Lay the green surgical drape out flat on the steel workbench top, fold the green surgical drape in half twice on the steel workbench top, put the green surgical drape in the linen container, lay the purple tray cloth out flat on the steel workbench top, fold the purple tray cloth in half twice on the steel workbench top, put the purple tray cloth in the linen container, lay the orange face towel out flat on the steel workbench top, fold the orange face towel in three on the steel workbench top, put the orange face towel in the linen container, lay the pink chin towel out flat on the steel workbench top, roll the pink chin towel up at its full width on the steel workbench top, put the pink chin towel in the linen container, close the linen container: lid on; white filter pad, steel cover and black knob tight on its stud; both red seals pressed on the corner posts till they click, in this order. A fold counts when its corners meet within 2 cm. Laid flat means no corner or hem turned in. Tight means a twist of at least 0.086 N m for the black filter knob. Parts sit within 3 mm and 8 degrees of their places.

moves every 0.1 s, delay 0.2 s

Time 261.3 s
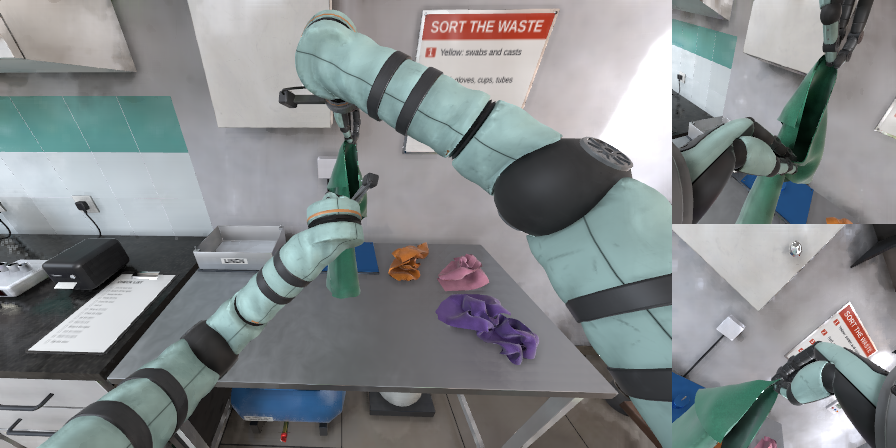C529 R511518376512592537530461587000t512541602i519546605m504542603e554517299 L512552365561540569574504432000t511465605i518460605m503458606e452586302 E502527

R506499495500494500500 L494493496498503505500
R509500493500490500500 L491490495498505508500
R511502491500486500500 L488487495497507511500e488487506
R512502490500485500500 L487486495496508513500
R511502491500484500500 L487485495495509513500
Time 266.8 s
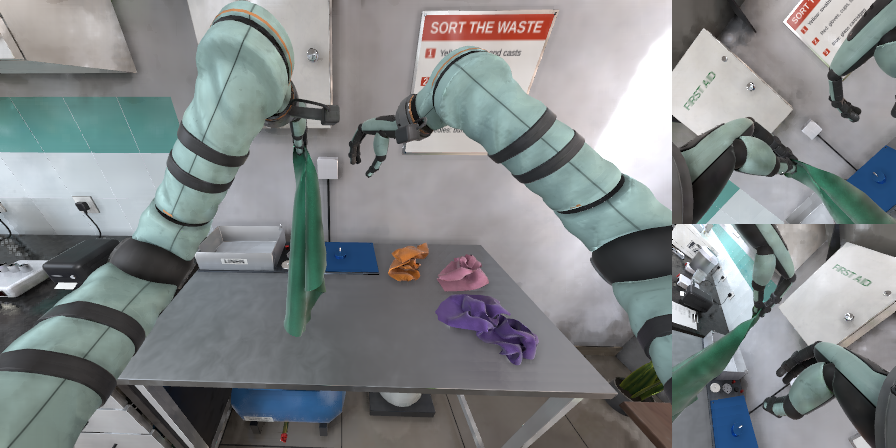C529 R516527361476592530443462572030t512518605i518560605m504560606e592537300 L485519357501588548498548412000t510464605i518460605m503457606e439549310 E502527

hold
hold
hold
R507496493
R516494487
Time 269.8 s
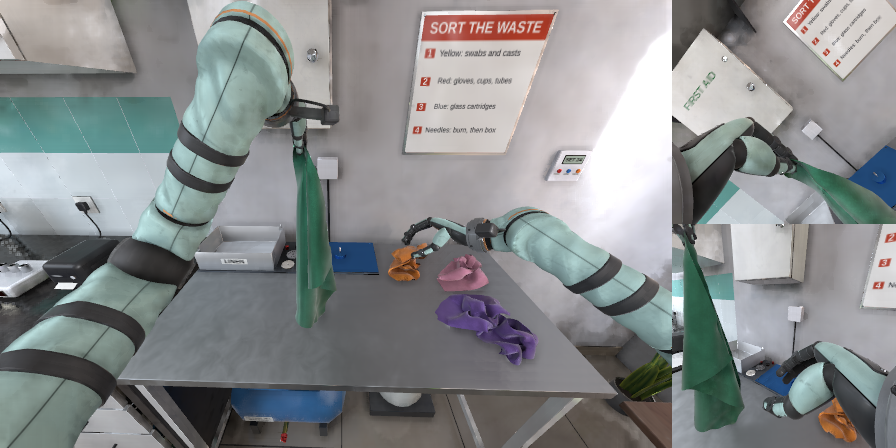C529 R545571353427569501483481597030t512518605i518560605m504560606e623571274 L485519358501588548498548412000t510464605i518460605m503457606e439549310 E502527

hold
hold
hold
hold
hold
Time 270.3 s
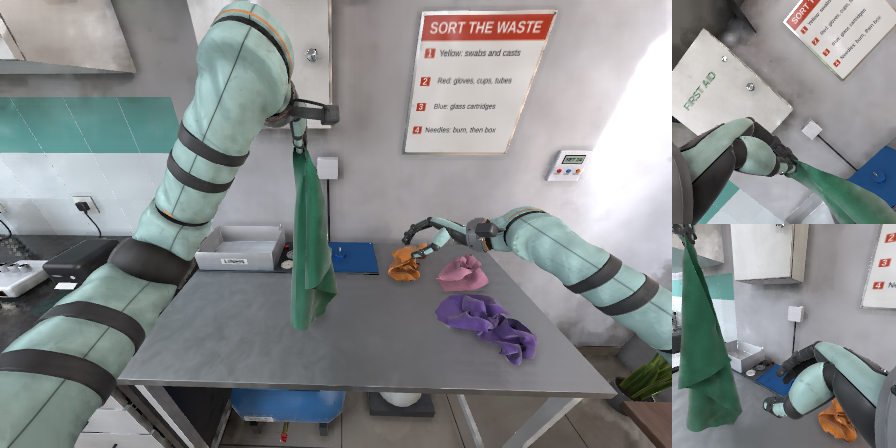C529 R545571353427569501483481597030t512518605i518560605m504560606e623571274 L485518358501588548498548412000t510464605i518460605m503457606e439549310 E502527

hold
hold
hold
hold
hold
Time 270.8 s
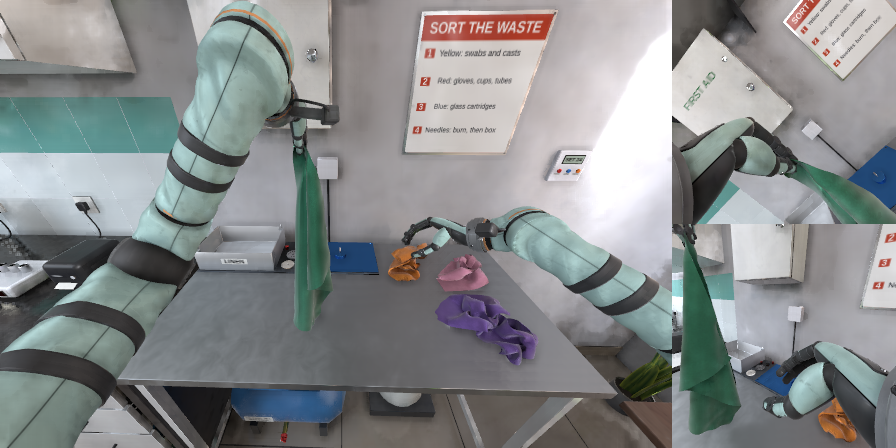C529 R545571353427569501483481597030t512518605i518560605m504560606e623571274 L485518358501588548498548412000t510464605i518460605m503457606e439549310 E502527

hold
hold
hold
hold
hold
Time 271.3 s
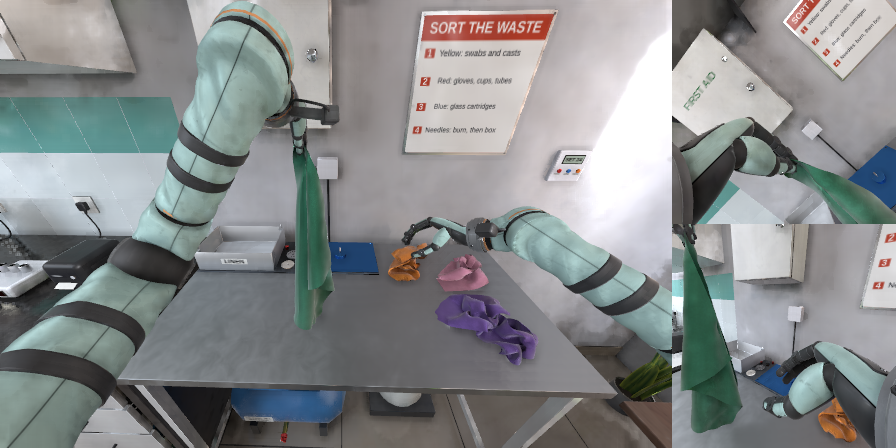C529 R545571353427569501483481597030t512518605i518560605m504560606e623571274 L485518358501588548498548412000t510464605i518460605m503457606e439549310 E502527

hold
hold
hold
hold
hold
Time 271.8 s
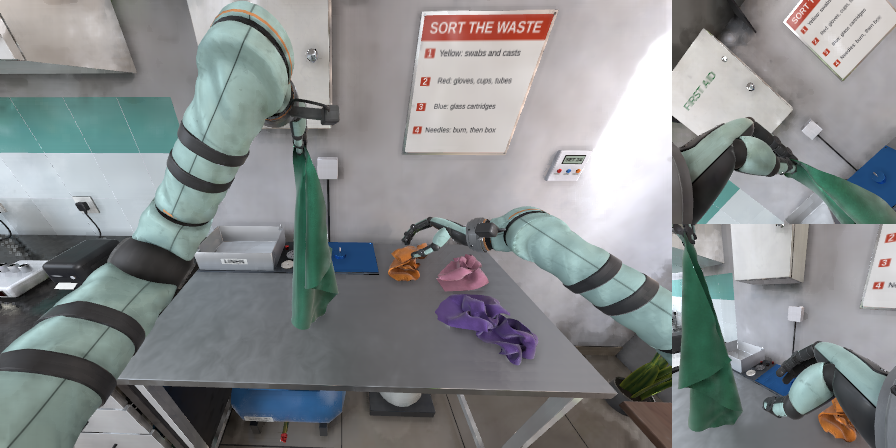C529 R545571353427569501483481597030t512518605i518560605m504560606e623571274 L485518358501588548498548412000t510464605i518460605m503457606e439549310 E502527

hold
hold
hold
hold
hold
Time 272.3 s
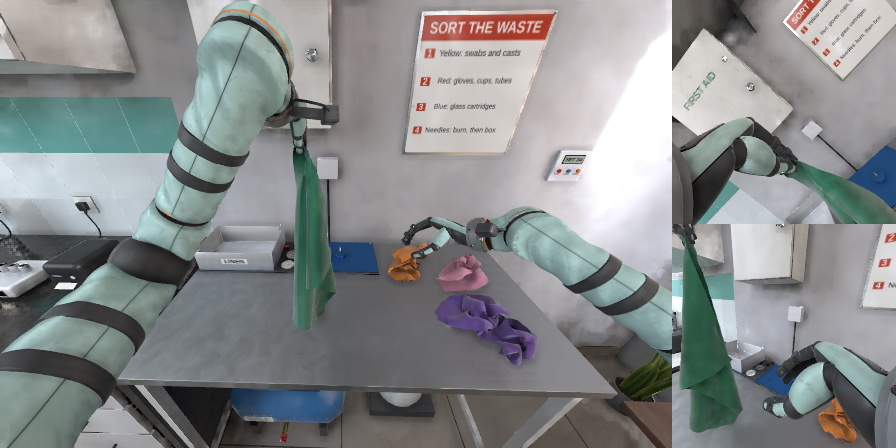C529 R545571353427569501483481597030t512518605i518560605m504560606e623571274 L485518358501588548498548412000t510464605i518460605m503457606e439549310 E502527

hold
hold
hold
hold
L498498498500502500500
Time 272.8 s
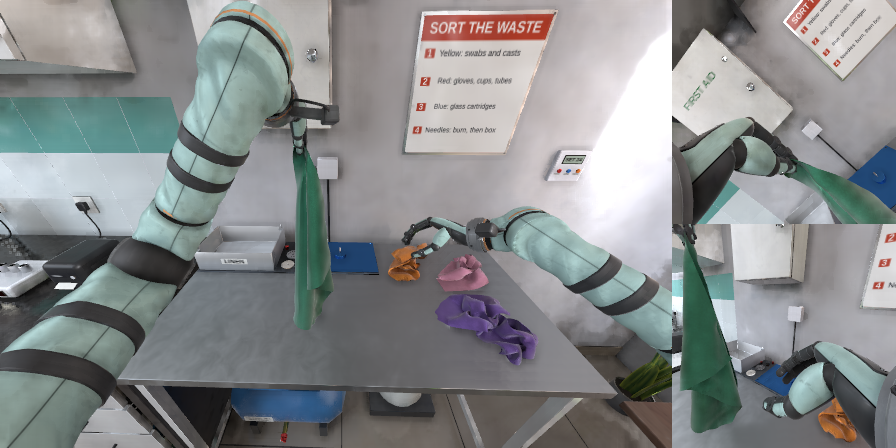C529 R545571353427569501483481597030t512518605i518560605m504560606e623571274 L485518358501588548498548412000t510464605i518460605m503457606e439549310 E502527

L498498498500505500500
L497498498500508500500
L496498498500510500500
L496497498500511500500
L497497499500512500500
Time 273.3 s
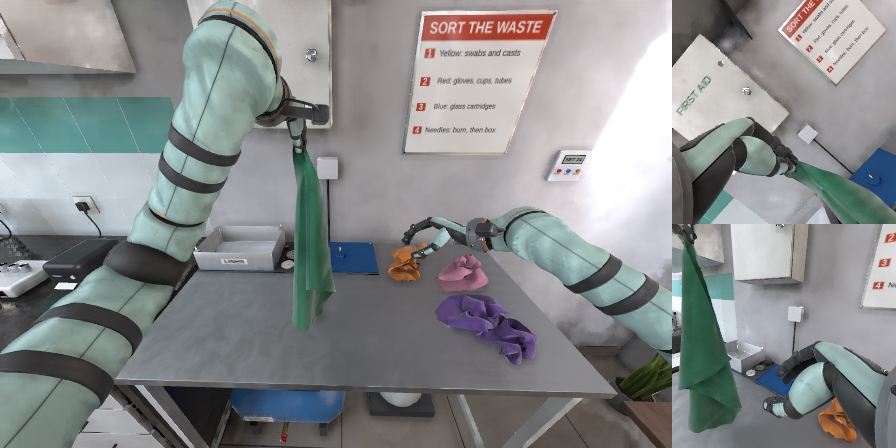C529 R545571353427569501483481597030t512518605i518560605m504560606e623571274 L485518358505588547490547413000t510464605i518461605m503457606e437549310 E502527

L497498499501512500500
L497498499501512499500
L497497499500512499500
L497497498500511500500
L497497498500511500500
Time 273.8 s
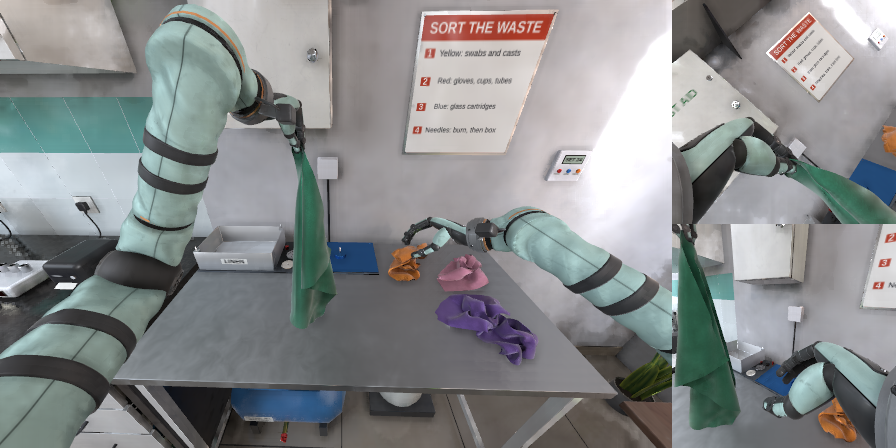C529 R545571353427569501483481597030t512518605i518560605m504560606e623571274 L484518358517588545469548418000t510464605i517461604m503457606e432553310 E502527

L497498498500512500500
L497498499500512500500
L497498499500512500500
L497497499500512500500
L497497499500511500500e504503501
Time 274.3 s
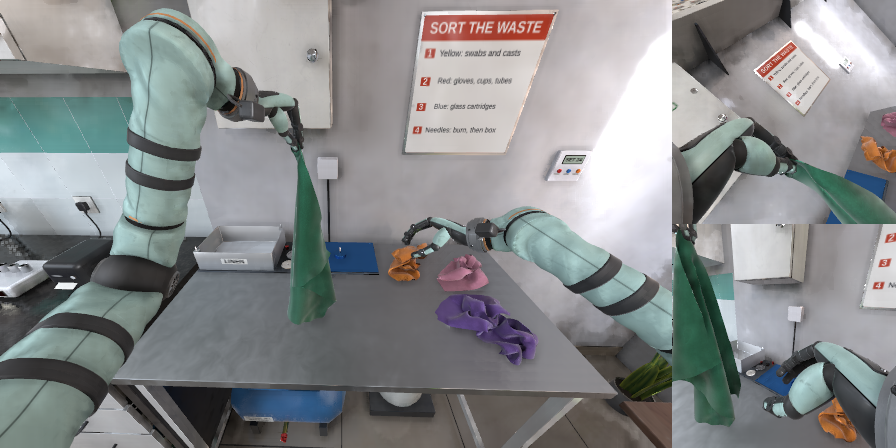C529 R545571353427569501483481597030t512518605i518560605m504560606e623571274 L483517358527588540451548427000t510464605i517461604m503457606e431555309 E502527

L497497499500511500500
L498497499500512500500
L498497499500512500500
L497498499500511500500
L497498499500511500500
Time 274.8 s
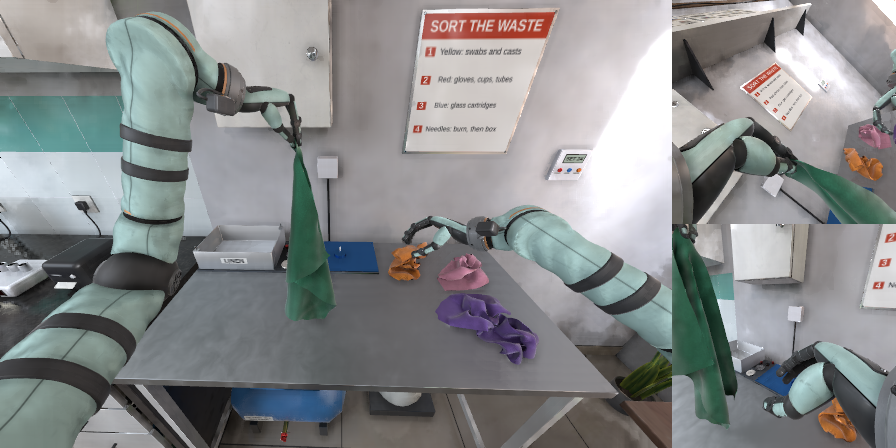C529 R545570353427569501483481597030t512518605i518560605m504560606e623570274 L483516358534588533437547438000t510464605i517461604m503457606e432555309 E502527

L497497499500512499500
L498498499500512499500
L498498499501511500500
L498497499501511500500
L498497498500512500500
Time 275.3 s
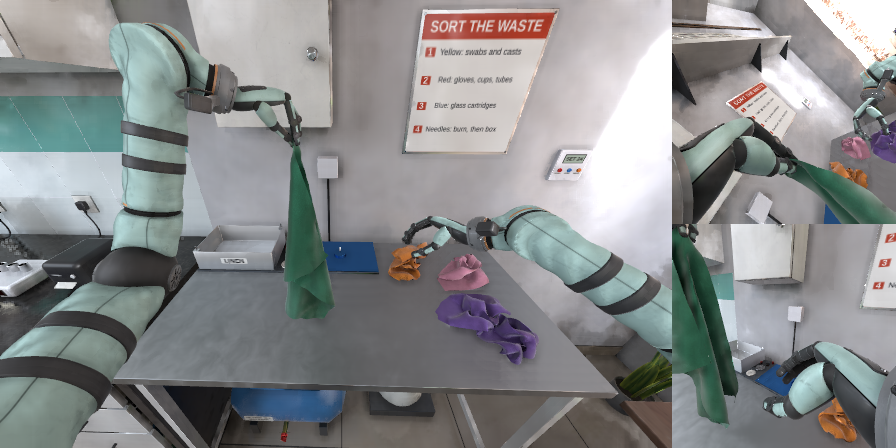C529 R545570353427569501483481597030t512518605i518560605m504560606e623570274 L482515358541588524424548455000t510464605i517461604m503457606e432553309 E502527

L498497498500512500500
L497498499500511500500
L498498499500508500500
L499498499500505500500
L499498499500503500500
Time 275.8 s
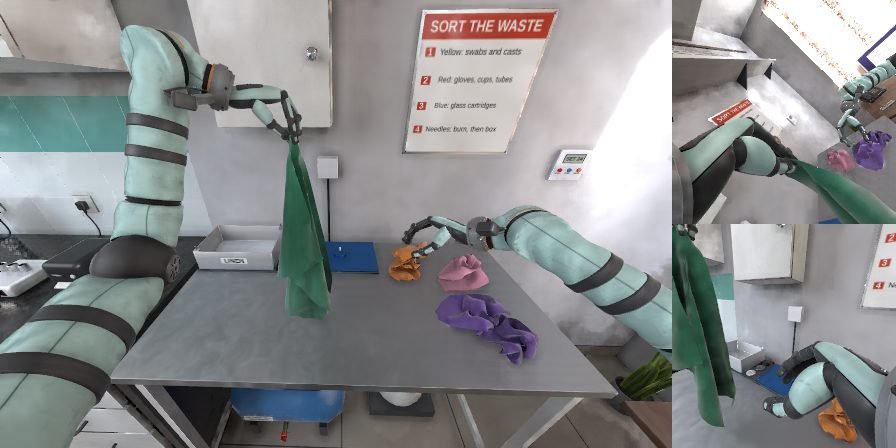C529 R545570353427569501483481597030t512518605i518560605m504560606e623570274 L482515358545588515417548472000t510464605i517461604m503457606e433549309 E502527

hold
hold
hold
hold
hold
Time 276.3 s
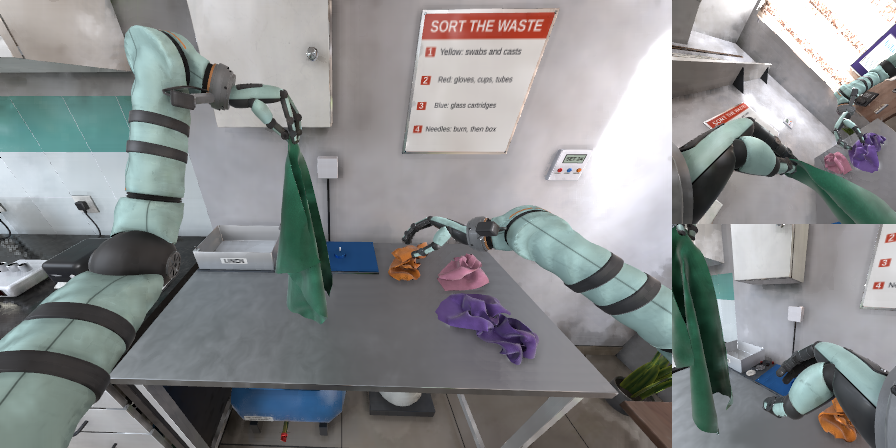C529 R545570353427569501483481597030t512518605i518560605m504560606e623570274 L482515358546588514416548474000t510464605i517461604m503457606e434548309 E502527

L498499498
hold
hold
hold
hold
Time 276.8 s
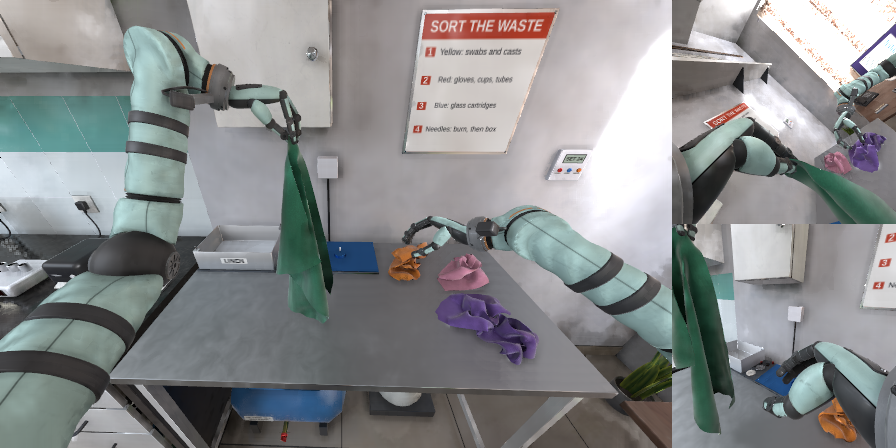C529 R545570353427569501483481597030t512518605i518560605m504560606e623570274 L481515358546588514416548474000t510464605i517461604m503457606e433548309 E502527

hold
hold
hold
hold
hold
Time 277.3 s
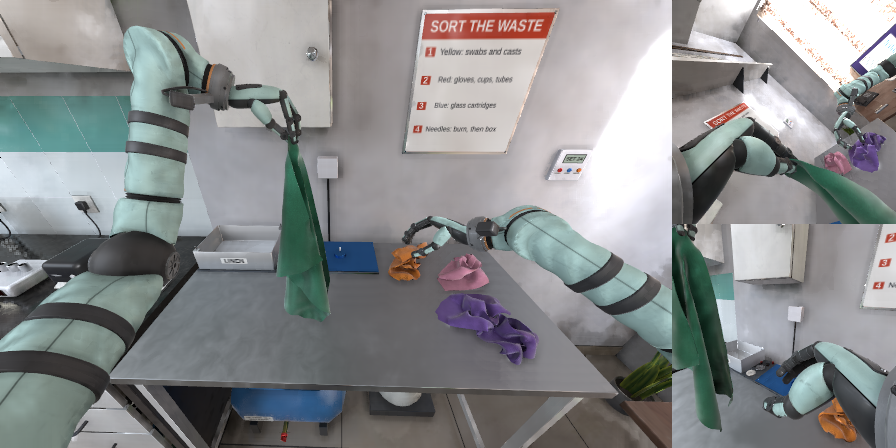C529 R545570353427569501483481597030t512518605i518560605m504560606e623570274 L481515358546588514416548474000t510464605i517461604m503457606e433548309 E502527

hold
hold
hold
hold
hold
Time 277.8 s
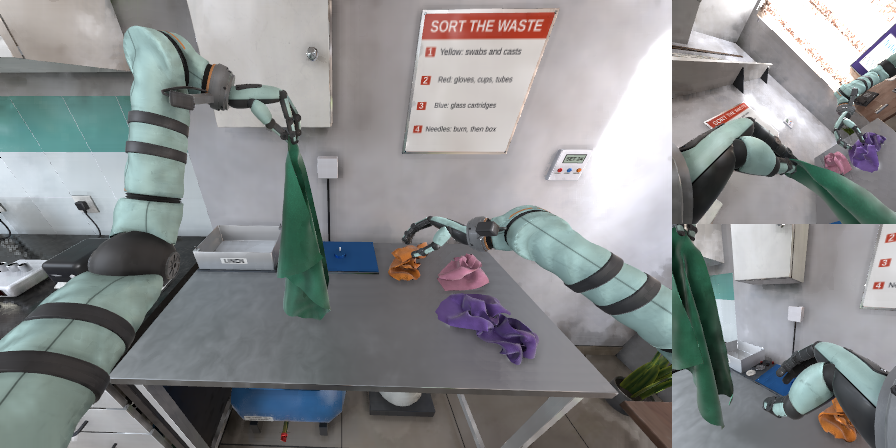C529 R545570353427569501483481597030t512518605i518560605m504560606e623570274 L481515358546588514416548474000t510464605i517461604m503457606e433548309 E502527

hold
hold
hold
hold
hold
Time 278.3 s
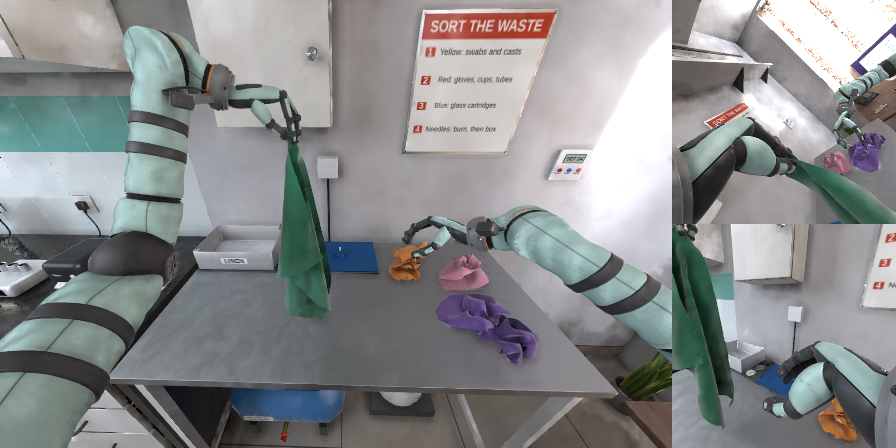C529 R545570353427569501483481597030t512518605i518560605m504560606e623570274 L481515358546588514416548474000t510464605i517461604m503457606e433548309 E502527

hold
hold
hold
hold
hold
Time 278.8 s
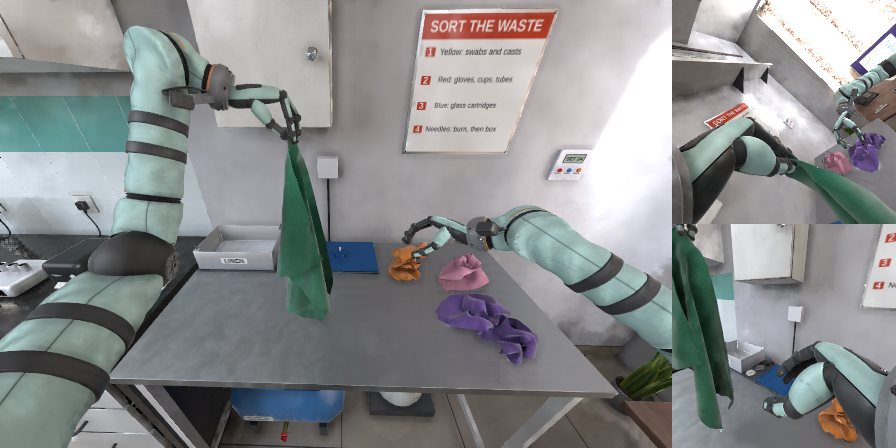C529 R545570353427569501483481597030t512518605i518560605m504560606e623570274 L481515358546588514416548474000t510464605i517461604m503457606e433548309 E502527

hold
hold
hold
hold
hold
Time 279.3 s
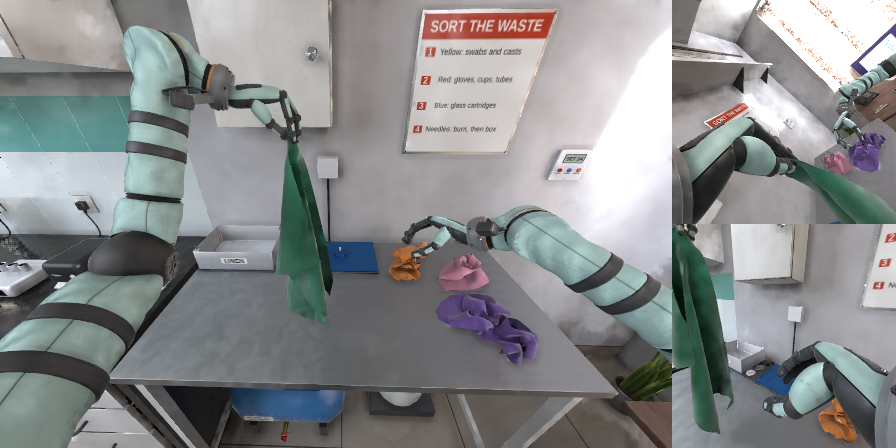C529 R545570353427569501483481597030t512518605i518560605m504560606e623570274 L481515358546588514416548474000t510464605i517461604m503457606e433548309 E502527

hold
hold
hold
hold
hold
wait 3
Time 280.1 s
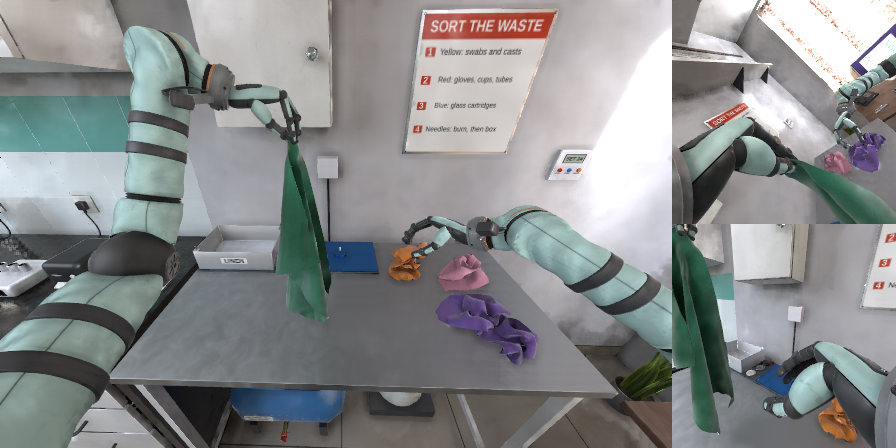C529 R545570353427569501483481597030t512518605i518560605m504560606e623570274 L481515358546588514416548474000t510464605i517461604m503457606e433548309 E502527

hold
hold
hold
hold
hold
